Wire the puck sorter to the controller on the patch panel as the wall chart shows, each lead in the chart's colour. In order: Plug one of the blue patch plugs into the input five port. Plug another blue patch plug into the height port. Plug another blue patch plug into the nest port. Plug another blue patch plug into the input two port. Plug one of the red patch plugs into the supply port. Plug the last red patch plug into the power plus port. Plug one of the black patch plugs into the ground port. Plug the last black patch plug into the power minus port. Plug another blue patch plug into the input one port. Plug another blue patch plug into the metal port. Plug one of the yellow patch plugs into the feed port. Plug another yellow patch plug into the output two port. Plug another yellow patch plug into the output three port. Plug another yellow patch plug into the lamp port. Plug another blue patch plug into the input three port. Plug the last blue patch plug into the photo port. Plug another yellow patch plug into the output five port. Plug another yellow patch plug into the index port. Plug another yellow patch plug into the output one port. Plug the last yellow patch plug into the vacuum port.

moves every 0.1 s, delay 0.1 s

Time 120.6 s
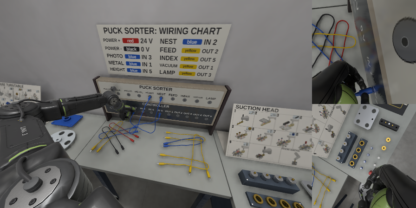C535 R608569252427549548557582504014t517527606i517567608m507543574r490540566l479540559e614555158 L463619394577550540557418492001t517467607i519446610m507455563r490457555l478458551e395559313 E536535

Lt502488492i503513489m500500502r500501502l500501501
Lt501498497i500498497m500502507r500502506l501502505
Lt501505500i499487499m500501507r500501506l501501506
Lt500506500i498486499m499502508r500502508l501502507
Lt500508501i498488499m499500506
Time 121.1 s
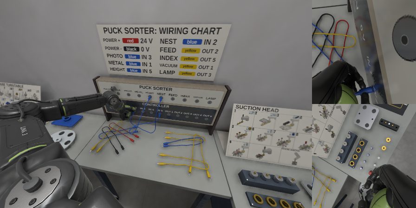C535 R608569252427549548557582504014t517527606i517567608m507543574r490540566l479540559e614555158 L463619394577550540557418492006t518469606i518440608m507456569r490458561l478460556e395559313 E536535

Lt499504500i499496500
Lt500501500l500500501
Lr500500501
L498497498
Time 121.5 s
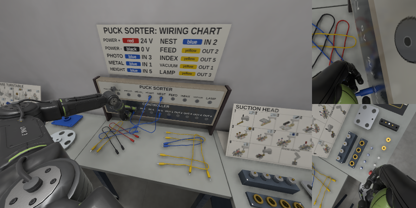C535 R608569252427549548557582504014t517527606i517567608m507543574r490540566l479540559e614555158 L463619393577550540557418492015t517474607i517432608m506456574r490460566l478461559e395559313 E536535

L495495496500500501500t500501500i500499500
L490492489501500506500
L486488481502501512500t500503499i500498499
L483481472503503517500
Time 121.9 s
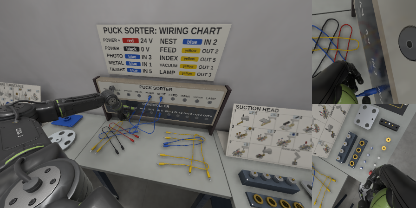C535 R608569252427549548557582504014t517527606i517567608m507543574r490540566l479540559e614555158 L459617389573556540564424491016t517475607i517431608m506456574r490460566l478461559e393558310 E536535

L484473466504506520500
L487465460505511518500i500499500e486502475
L491457457504516513500e485504471
L495452455502521507500e484506468
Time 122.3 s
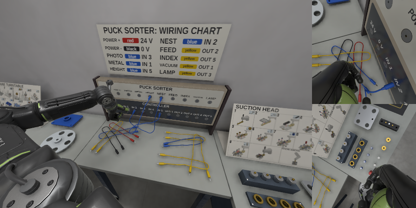C535 R608569252427549548557582504014t517527606i517567608m507543574r490540566l479540559e614555159 L453603373562570534578442476019t517477606i517429607m506456574r490460566l478461559e386559299 E536535

L499450454501525503500t499500500e487506469
L503452456501527502500i500501500e491510477
L510455460501529501500
L522463467501532501500t500497500i500503500m500500499r500500499l501500499
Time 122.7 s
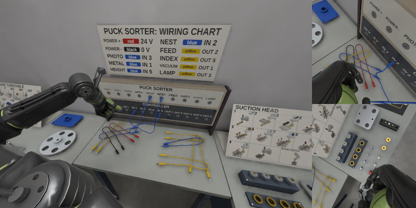C535 R608569252427549548557582504014t517527606i517567608m507543574r490540566l479540559e614555159 L454583354568572511566446447019t517476606i517430607m506456574r490460566l478461559e383562290 E536535

L536470475501535501500t500500501i499500500m501500500r501500500l501500500
L550480482502539501500t500498500i500502500m500500499r500500499
L559486487502541501500t500501500i500501500m500500501r500500501l500500501
L562489490503541500500t500498499i500503499m500500499r500500499l500500499
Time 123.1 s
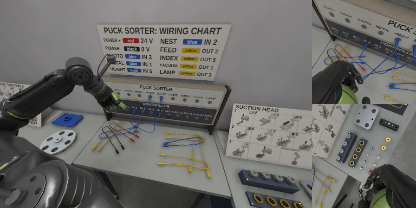C535 R608569252427549548557582504014t517527606i517567608m507543574r490540566l479540559e615555159 L473574344563574477529450419016t517475606i517432607m506456574r490460566l479461559e389558303 E536535

L562490490503541499500t500501500i500500501m500500501r500500501l500500501
L559493490503540499500t500498500i500502500m500500499r500500499l500500499
L555499490503540499500t500501500i500500501m500500501r500500501l500500501e539487540
L545513493502540498500t500498500i500503499m500500499r500500499l500500499
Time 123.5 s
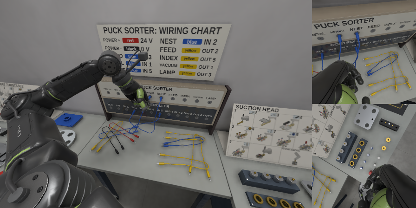C535 R608569252427549548557582504014t517527606i517567608m507543574r490540566l479540559e614555158 L498572339539576448477453415015t517474606i517433608m506456573r490460566l479461559e404553323 E536535

L534527496502540498500t501500500i500501500m500500501r500500501l500500501
L521540498502537497500t501499501i500499500
L512544499502533497500i500499500
L506536499501524498500
